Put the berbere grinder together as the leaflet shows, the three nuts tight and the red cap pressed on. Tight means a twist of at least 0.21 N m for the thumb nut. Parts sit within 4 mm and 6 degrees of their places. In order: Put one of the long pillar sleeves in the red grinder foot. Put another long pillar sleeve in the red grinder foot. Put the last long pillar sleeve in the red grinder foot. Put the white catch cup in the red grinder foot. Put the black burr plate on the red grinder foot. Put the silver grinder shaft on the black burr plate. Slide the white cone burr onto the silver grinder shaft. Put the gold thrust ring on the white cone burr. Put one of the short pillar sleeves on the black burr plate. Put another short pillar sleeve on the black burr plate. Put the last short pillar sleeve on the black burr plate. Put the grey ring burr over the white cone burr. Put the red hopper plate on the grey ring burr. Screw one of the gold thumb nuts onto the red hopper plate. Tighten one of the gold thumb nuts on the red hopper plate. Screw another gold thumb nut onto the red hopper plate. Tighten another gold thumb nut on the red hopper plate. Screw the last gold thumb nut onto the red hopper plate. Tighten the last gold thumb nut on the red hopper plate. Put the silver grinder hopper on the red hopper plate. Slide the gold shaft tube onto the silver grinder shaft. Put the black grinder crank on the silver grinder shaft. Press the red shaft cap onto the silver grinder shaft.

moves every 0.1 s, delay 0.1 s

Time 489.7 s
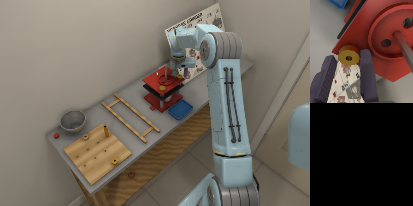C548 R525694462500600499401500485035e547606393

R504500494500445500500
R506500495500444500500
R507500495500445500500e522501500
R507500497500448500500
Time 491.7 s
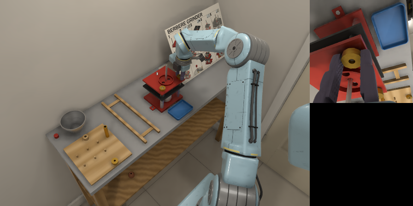C548 R531695460500600499549500413024e565609395

R493500499500552500500
R493500501500552500500
R493500502500553500500
R493500503500555500500
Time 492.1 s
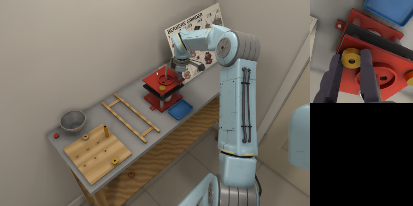C548 R528695459500600499476499403024e557606393

R494500505500556500500
R495500506500555500500
R496500507500554500500
R498500507500556500500
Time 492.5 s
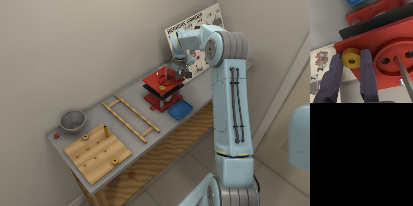C548 R526695461500600499412500452024e549605393

R499500507500556500500e486504502
R501500507500555500500
R502500507500555500500
R503500506500554500500
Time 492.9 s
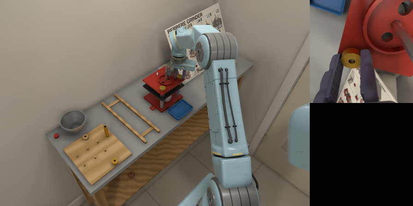C548 R526695463500600499406500535024e542606393

R505500505500556500500
R506500504500555500500
R506500503500555500500
R507500502499555500500
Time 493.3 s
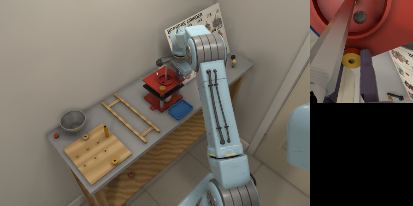C548 R527695465500600499463500593024e535607392

R507500500499556500500
R507500499500554499500e488502498
R506500498499548499500
R504500497499540500500
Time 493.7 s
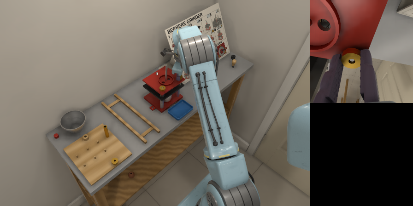C548 R530695465500600500543501590024e529608392

R503500498500523500500
R501500499500508500500
hold
hold
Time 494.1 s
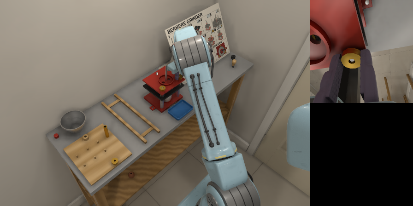C548 R531695465500600499574501567024e526609391

R501500499500500500515
R501500499500500500510
hold
R499500500
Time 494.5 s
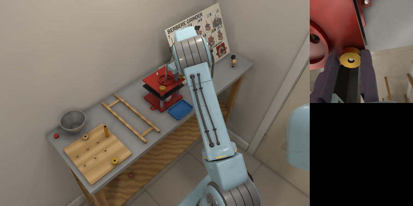C548 R531695465500600499574501567035e526609391

R499499502500494500500
R499498504500481500500
R499497505500467500500
R497497504500455500500
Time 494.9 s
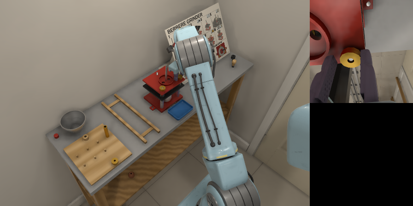C548 R531694466500600499559501581035e527609391

R494499503500448500500
R492500502500445500500
R492500500500445500500
R493500497500445500500
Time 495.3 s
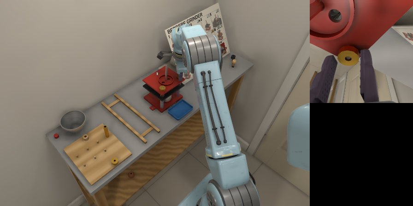C548 R528694467500600499484501599035e533609393

R494500496500446500500
R494500496500446500500
R495500494500445500500e517495500
R497500493500445500500
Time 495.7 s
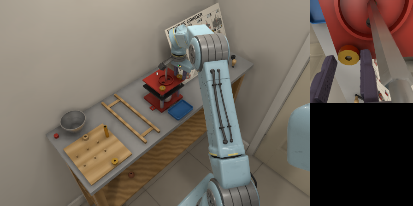C548 R525694465500600499416501555035e538607393

R499499493500446500500
R499500493500446500500
R501500492500445500500
R503500493500444500500
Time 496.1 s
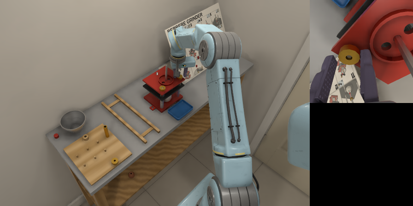C548 R525694462500600499403500475035e545605393

R504500494500445500500
R506500495500445500500
R507500496500445500500e522501500
R507500497500446500500
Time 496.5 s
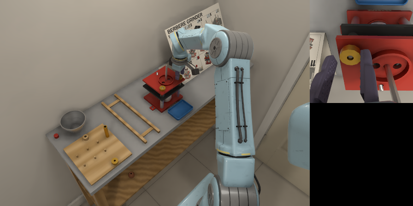C548 R527694459500600499455500411035e552604392

R507500499500449500500
R507500500500447500500
R507501502500450500500
R505502503500456500500
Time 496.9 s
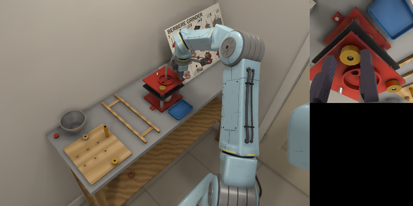C548 R530694459500600500532500405035e561606393

R502503504500466500465
R501502503500481500500
hold
hold
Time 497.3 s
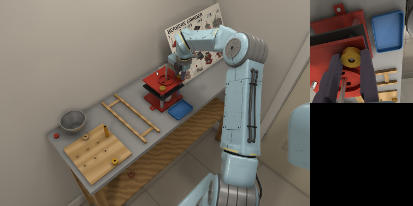C548 R531695460500600500568500427025e564608394

hold
hold
hold
hold
R499500499499515500500
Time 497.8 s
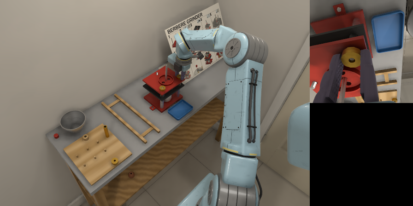C548 R531695460500600500568500426024e564608394

R497501498499530501500e495499499
R495501498500541500500
R494501499500549500500
R494501500500552500500
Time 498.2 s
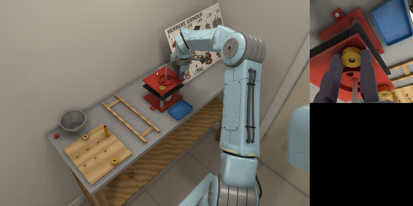C548 R530695460500600499534499406024e562607394

R494501501500552500500
R494501502500554500500e485498500
R494501503500554500500
R495501505499555500500
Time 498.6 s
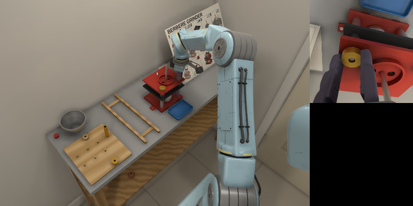C548 R528695460500600500456499410024e555605393

R495501506499556500500
R497501506500554500500
R498501507500554500500
R499501507500554500500
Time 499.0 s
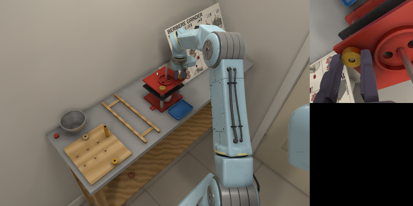C548 R526695461500600499404499473024e547605393

R501501507500554500500
R502501507500555500500
R503501506500556500500e487504501
R504501505500555500500e489504501
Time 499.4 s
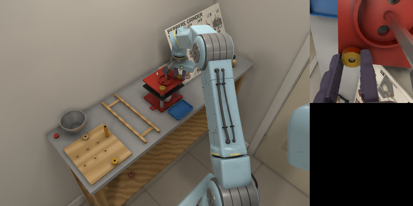C548 R526695464500600499415500553024e540606392

R505501504499555500500
R506501503499555500500
R506501502499556499500
R506501500499555499500
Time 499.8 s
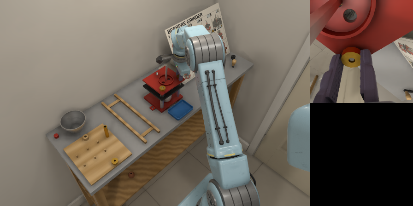C548 R528695466499600499482500598024e534608392

R506501499500555500500
R505501498500548500500
R504501498500539500500
R502501498500523500500
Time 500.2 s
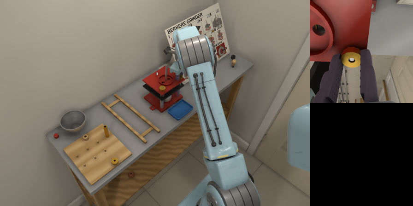C548 R531695465500600499558501581024e527609391

hold
hold
R500500500500500500514
R500500500500500500510
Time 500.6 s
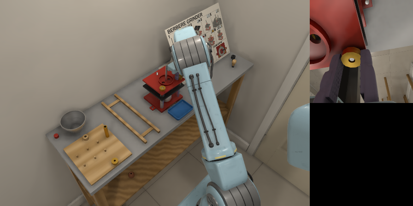C548 R531695465499600500574501568024e525609391

hold
hold
R500500500500499500500
R499499502500488500500
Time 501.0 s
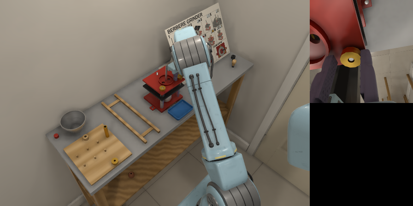C548 R531695465500600500574501567034e525609391

R499497505500473500500
R497497505500459500500
R495498504500449500500e517498504
R492499502500444500500e517497503
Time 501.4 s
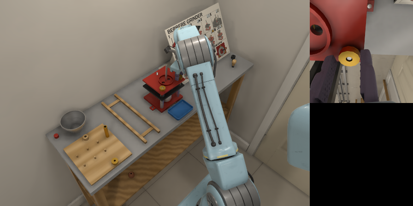C548 R531694466500600499544501590035e529609392

R493500500500443500500e515497502
R492501498500443500500e513498501
R493500497500444500500e513497500
R494500496500444500500e514496499
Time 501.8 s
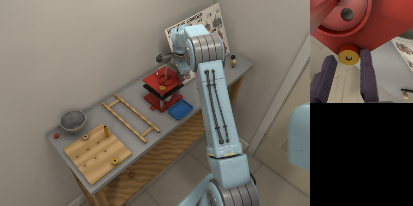C548 R527694466500600499460501592035e536608393

R495500494500444500500e514496499
R496500493500443500500e515496498
R498499492500442500500
R500500493500444500500
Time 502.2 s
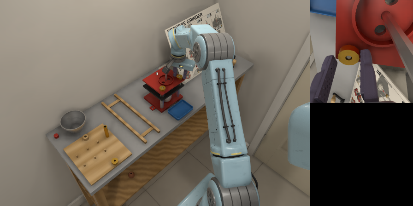C548 R525694463500600499402500519035e544606393

R501500493500444500500
R503501494500450500500
R504503496500460500465
R503503498500477500500
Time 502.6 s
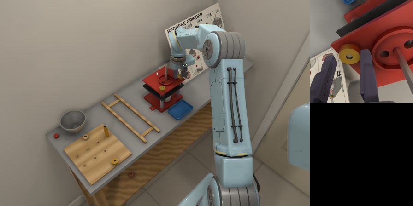C548 R525694461500600499414500450035e549605392

R501501500500492500500
hold
hold
hold
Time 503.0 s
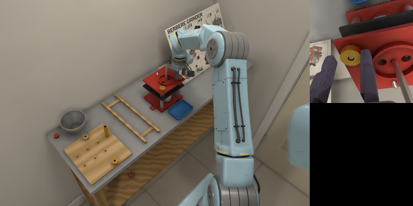C548 R526694461500600499426500433035e550605393

hold
hold
hold
hold
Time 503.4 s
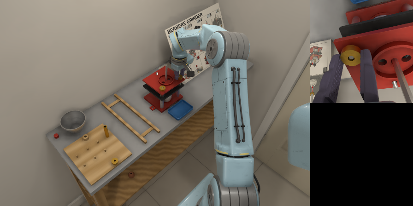C548 R526694461500600499426500433025e550605393

hold
R500500501500512500500
R499500502500527500500
R499500504500540500500
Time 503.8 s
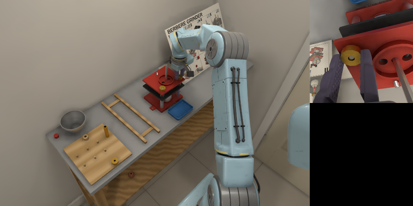C548 R526694461500600499421500438024e550605393

R499500505500550500500
R500500506500555500500e487502500
R501500506500556500500e488503501
R502500505500556500500
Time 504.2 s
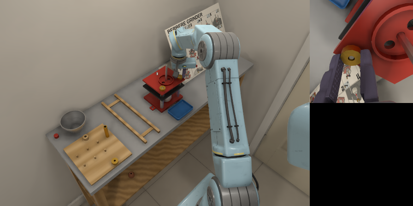C548 R526694463500600499400500505024e544606393

R503500505500557500500
R504500504500557500500
R504500504500557500500
R505500503500557500500
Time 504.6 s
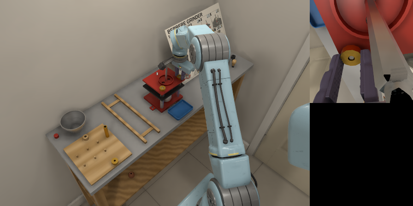C548 R527695465500600499438500578024e537607393

R505500502500555500500
R504500501500548500500
R503500500500539500500
R502500501500526500500
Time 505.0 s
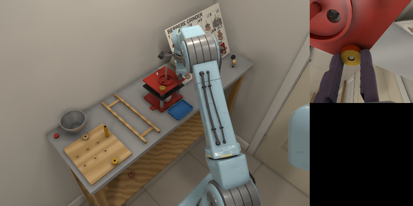C548 R530694466500600499513501599025e531608392

R500500501
hold
hold
R500500501501502500515
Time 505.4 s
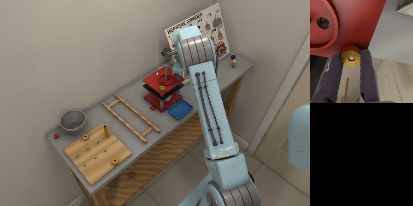C548 R530694465500600499534501594025e529609392

R500500501501502500510
R500501500500501500500
hold
R500500500
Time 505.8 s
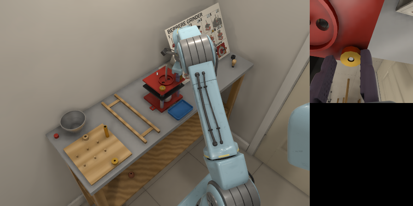C548 R530694466500600500535500594035e529608392

hold
hold
R500493500500499500500
R499487497500498500500
R494488483500495500500e502483486
